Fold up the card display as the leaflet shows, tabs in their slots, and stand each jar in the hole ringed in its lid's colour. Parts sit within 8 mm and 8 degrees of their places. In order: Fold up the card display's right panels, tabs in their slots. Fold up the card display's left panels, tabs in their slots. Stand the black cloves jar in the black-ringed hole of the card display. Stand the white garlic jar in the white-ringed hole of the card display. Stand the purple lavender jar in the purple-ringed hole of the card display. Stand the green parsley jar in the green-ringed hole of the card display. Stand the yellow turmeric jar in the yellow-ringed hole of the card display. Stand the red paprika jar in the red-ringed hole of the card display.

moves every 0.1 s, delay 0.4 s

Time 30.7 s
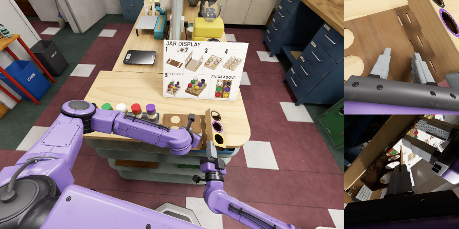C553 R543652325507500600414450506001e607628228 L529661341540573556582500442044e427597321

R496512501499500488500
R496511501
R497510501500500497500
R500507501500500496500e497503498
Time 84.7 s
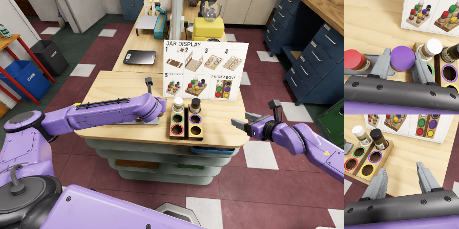C554 R570627340466559573591500542060e632583229 L490631364513571569598500481045e401595310

L568501492500524500500
L562502492500521499500
L549505494501516499500
L533505495501511499500
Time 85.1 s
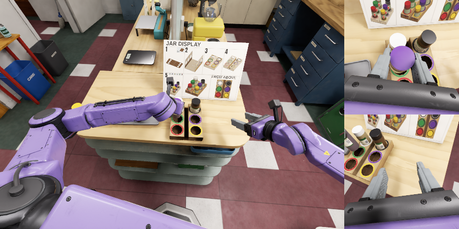C554 R570627340466559573591500542060e632583229 L512631362531571563590500456045e412599315

L517504497
hold
hold
hold
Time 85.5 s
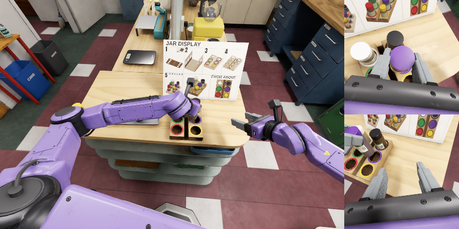C554 R570627340466559573591500542060e632583228 L528632360542571556580500440045e421601318

hold
L500506499
L500513499
L499524499
L499531500
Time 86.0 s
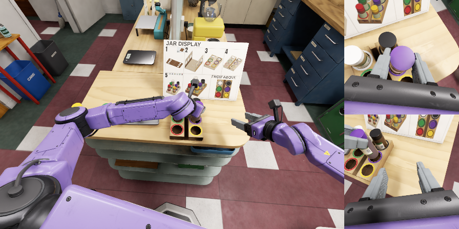C554 R570627340466559573591500542060e632583229 L531633359544570555578500437045e424602318

L499530500e500515492
L500523499
L500513499
L500506499
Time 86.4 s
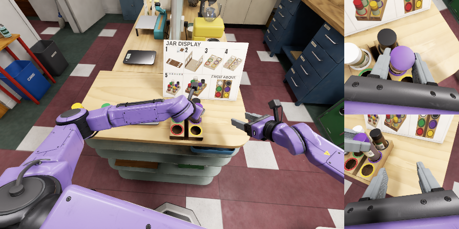C554 R570627340466559573591500542060e632583229 L531637359544571555578500438045e423603317

hold
hold
L500501500499500500515
L500501500499500500512
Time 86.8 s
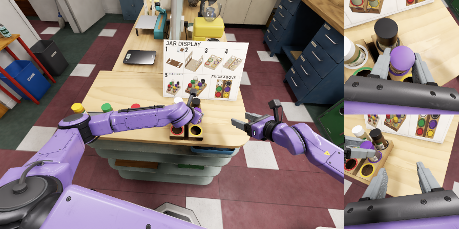C554 R570627340466559573591500542060e632583228 L531645359544571555578500437045e423607315

hold
hold
L499496500
L498478500
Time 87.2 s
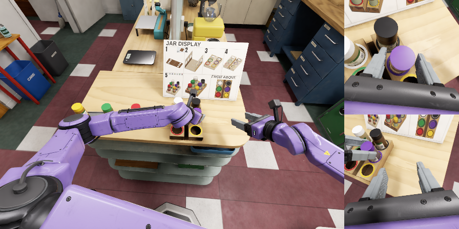C554 R570627340466559573591500542060e632583229 L531645359544571555578500437056e424607315

L493459500
L478451501500499500500
L460457501500497500500e465478497
L443469502500494500500e452482487
L434479502500492500500e447484480
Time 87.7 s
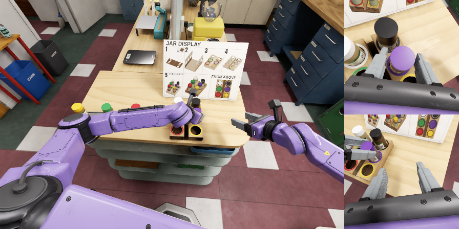C554 R570627340466559573591500542060e632583229 L531643359544571555578500437057e423607316

L429486502500490501500e446483475
L428489503500489501500
L428491502500488501500
L427491503500488500500
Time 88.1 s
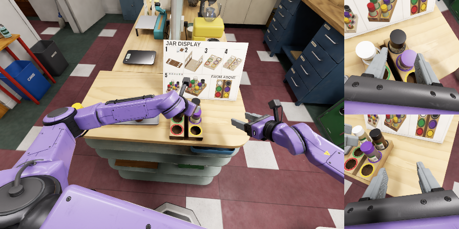C554 R570627340466559573591500542060e632583229 L521630360543571556580500439057e414600316

L427494502500488500500
L426497503500488500500
L426501502500488501500
L427505502499489501500
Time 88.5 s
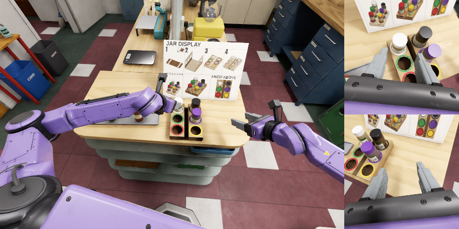C554 R570628340466559573591500542060e632583229 L499625361537571561586500449057e397594307

L428508502499489501500
L428511502499489500500
L428512502500488500500
L428512502500488500500e487462457
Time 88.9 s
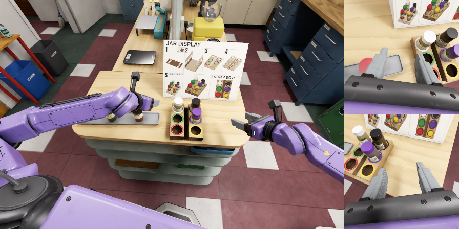C554 R570628340466559573591500542060e632583229 L475624362528570565592500460057e382584294

L428513501500489500500
L430512501500490500500
L440510501500493500500
L452508501
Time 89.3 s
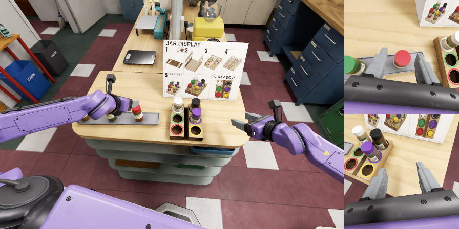C554 R570628340466559573591500542060e632583229 L452627363520571568596500472057e373571279

L470505501
L484503500
hold
hold
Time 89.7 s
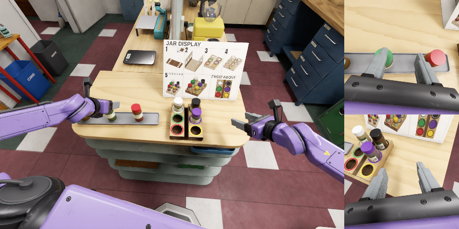C554 R570627340466559573591500542060e632583229 L430631363513571570599499483057e371561267

L500500500
hold
L501509503
L502524507
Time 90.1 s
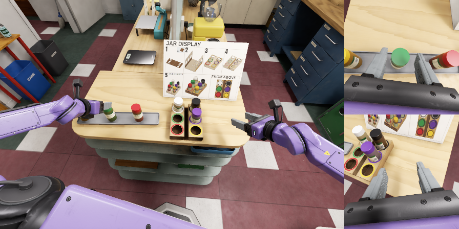C554 R570627340466559573591500542060e632583229 L423632363512571570599499484057e371558263

L502534510
L502533510
L501525508
hold
hold
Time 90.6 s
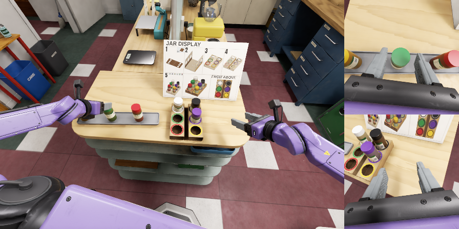C554 R570627340466559573591500542060e632583229 L423634364511571570599500484057e371560265

L500501500500499501500
hold
hold
L500500500500500500460
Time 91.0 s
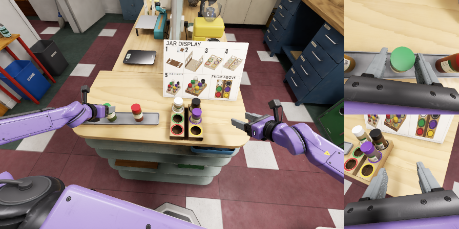C554 R570627340466559573591500542060e632583228 L423643367512571570599499484057e371565270

L500500500500500500460
L500500499500500500460
L500500499500500500490
L500491499500500500490
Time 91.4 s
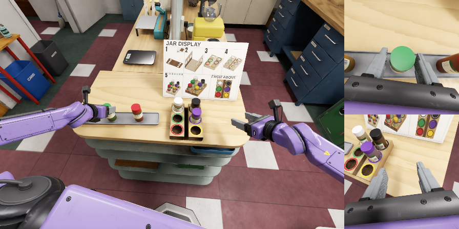C554 R570627340466559573591500542060e632583229 L423644367511571570599500485057e371566270

L501476500500500500490e499487492
L508458500500501500500e499484489
L522447498500503500500e500485492
L538444497500506500500
L551448497500509500500
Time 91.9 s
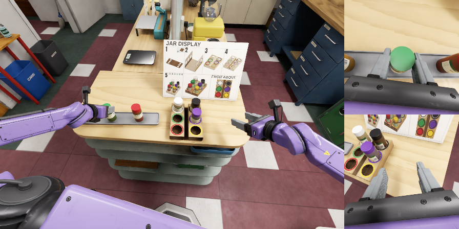C554 R570627340466559573591500542060e632583229 L423644367511571570599500485045e371566270

L559453497500511500500
L563456497500512499500
L565459496500513499500
L567461495501513499500
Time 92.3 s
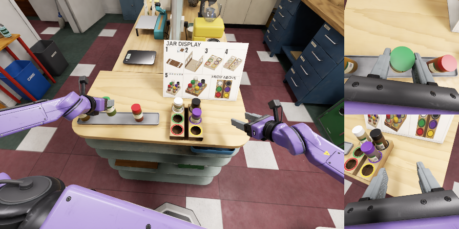C554 R570628340466559573591500542060e632583229 L428629367512571569598500483045e371562268

L570470495501513500500
L573484495501513500500
L573503495500513500500
L571520495500513500500e533530549
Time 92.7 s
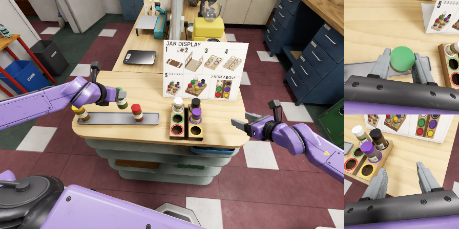C554 R570628340466559573591500542060e632583229 L448615365521571567596500471045e372567274

L568532495500513500500e535530543
L566538494500513500500e535530537
L564541494500513499500e538532532
L564542494500513499500e539532528
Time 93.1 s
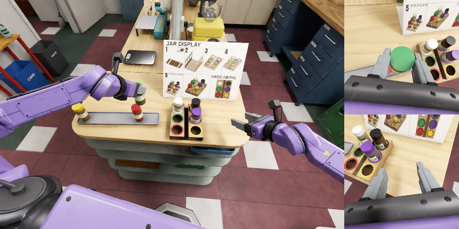C554 R570628340466559573591500542060e632583229 L470609364530571564590500457045e379578291

L557541494501510499500e538530523
L546536495501507500500e533525517
L530527496
L516515498
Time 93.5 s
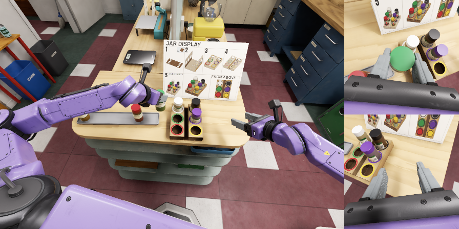C554 R570627340466559573591500542060e632583229 L491619362539571559583500445045e391588304

hold
hold
hold
hold
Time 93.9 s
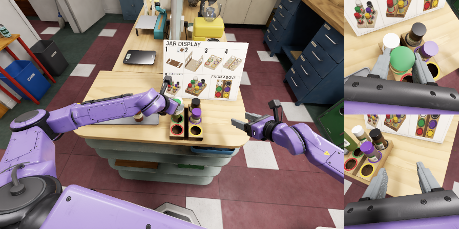C554 R570628340466559573591500542060e632583228 L507631361544571555578500437045e402596310

L499506499
L499514499
L499525499
L499532500
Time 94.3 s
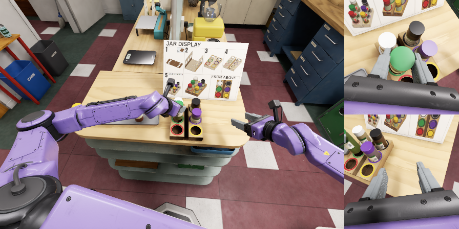C554 R570628340466559573591500542060e632583229 L509633361544571555578500437045e403597310

L499529500
L499523500
L500513499
hold
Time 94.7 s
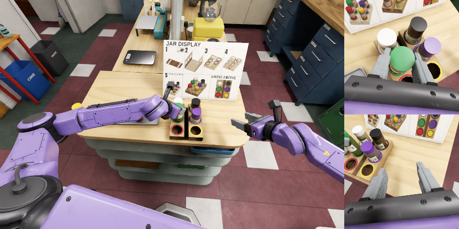C554 R570628340466559573591500542060e632583229 L509638361544571555578500437045e403598310

hold
hold
L500501500499500500514
L500501500499500500512
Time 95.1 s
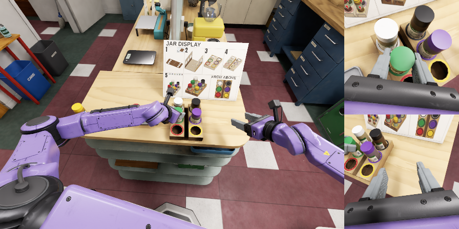C554 R570628340466559573591500542060e632583229 L509645360544571555578500437045e403601309

L500500500
hold
L499488500
L497468500e495490502
L485456500500499500500
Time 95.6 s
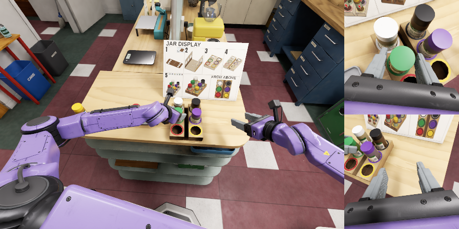C554 R570628340466559573591500542060e632583229 L509645361544571555578500437057e404601309

L467458500
L449470501500496500500
L436484502500492500500
L430494502500489500500
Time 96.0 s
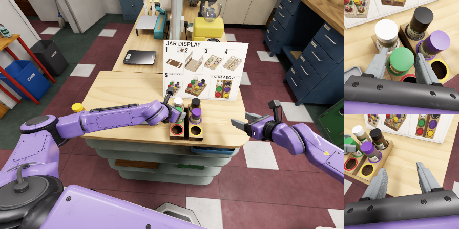C554 R570628340466559573591500542060e632583229 L509642361544571555578500437057e403600309

L428499502500487500500
L428501502500486500500
L428501502500486500500
L428501502500486500500
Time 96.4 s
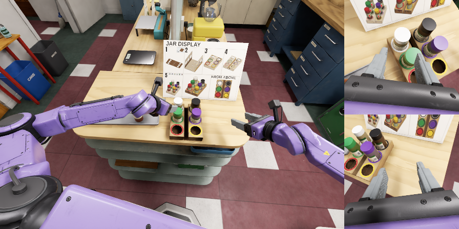C554 R570628340466559573591500542060e632583229 L496631361542571556580500440057e392592304

L427502501500486500500
L427502501500486500500
L427501502500486500500
L427501502500486501500e491464461
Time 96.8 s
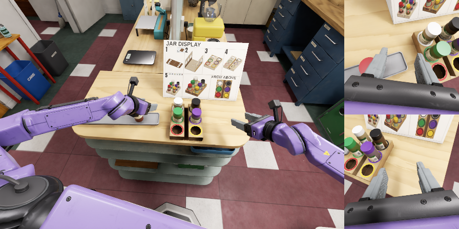C554 R570628340466559573591500542060e632583229 L470631362533571563589500454057e377579287

L428500502500486501500
L428501501500486501500
L428501501500486500500
L427501501500486500500
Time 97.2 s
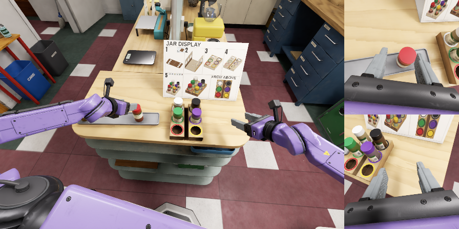C554 R570628340466559573591500542060e632583229 L450631363524571567594499466057e373570276

L426501501500486500500e502480475
L427501501500486500500e503481479
L427501501500487500500
L434501501500489500500
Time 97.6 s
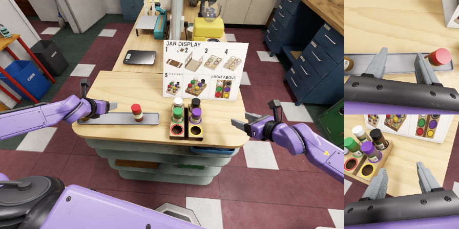C554 R570628340466559573591500542060e632583229 L427632363513571570598500481057e371560265

L444500501
L461500500
L478500500
hold
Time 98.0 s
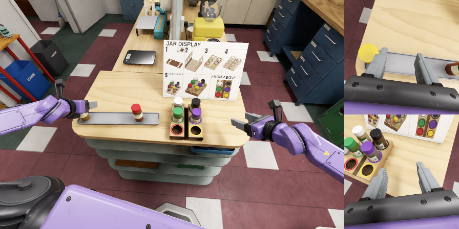C554 R570628340466559573591500542060e632583229 L404632364503571571600500496057e372554257

L497499500
hold
hold
L500516505
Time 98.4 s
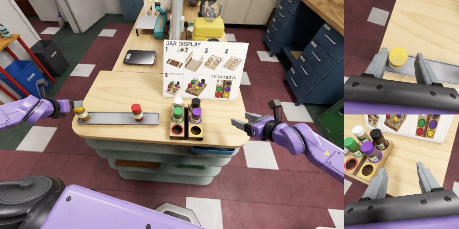C554 R570627340466559573591500542060e632583229 L388632364499571571600499502057e372551254

L500531509
L500537511
L500531509
L500519505
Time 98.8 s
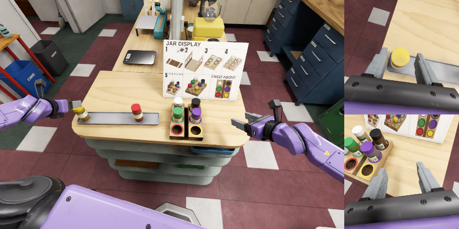C554 R570627340466559573591500542060e632583229 L388632364499571571600500502057e372551254

L500509502
hold
hold
hold
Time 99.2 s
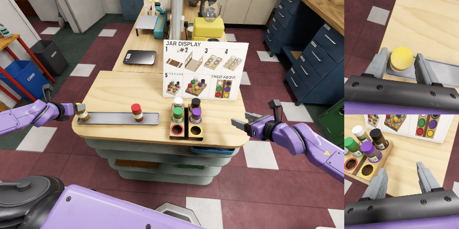C554 R570627340466559573591500542060e632583228 L388642367499571571600499502057e371559259

L500500500500500500460
L500500500500500500460
L500500500500500500460
L500500500500500500490
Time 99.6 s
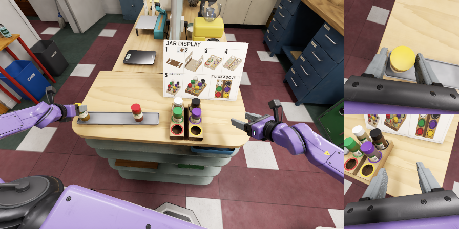C554 R570627340466559573591500542060e632583229 L388644368499571571600500502057e370560260

L501497500500500500490
L501484500500502500490e503486499
L504468499500504500500e505475494
L519457497500509500500
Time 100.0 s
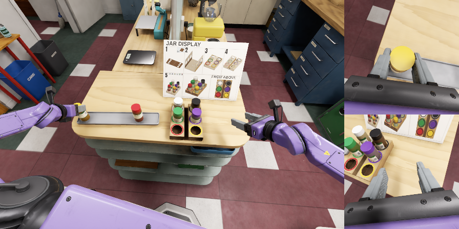C554 R570627340466559573591500542060e632583229 L388644368499571571600500502045e371560260

L538454494500513500500
L556461491500516500500
L566470489500518500500
L572478489500518500500e503492501
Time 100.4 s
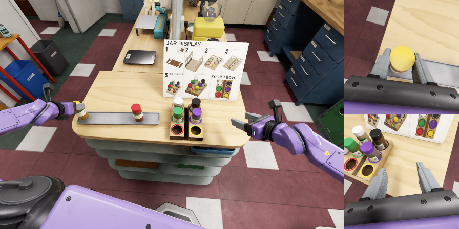C554 R570627340466559573591500542060e632583228 L388639367500571571600500500045e371557259

L574482488500519500500e502496506
L575483487500518500500e501500510
L576483487500519500500e499505513
L576483487500518500500e496515516
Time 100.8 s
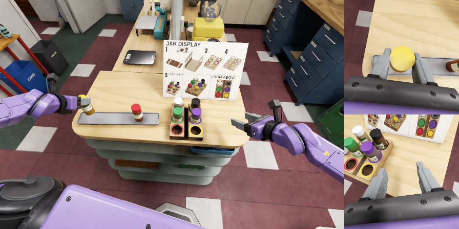C554 R570628340466559573591500542060e632583229 L405626365512571570599500483045e373549257

L575483487500518499500e494528519
L575485487500518499500e493540524
L575487486500518499500e496545532
L575492486500517500500e501546541
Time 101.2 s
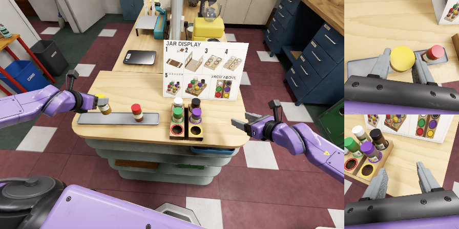C554 R570628340466559573591500542060e632583229 L429621361525571566593500464045e373548259

L575497486500515500500
L574504487501510500500
L573509488
L573513488
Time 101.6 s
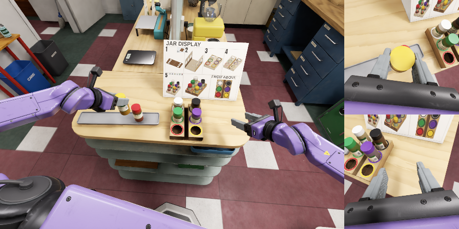C554 R570627340466559573591500542060e632583229 L452617357538571559584500447045e372559266

L572515488
L572516488
L571517488
L571517488
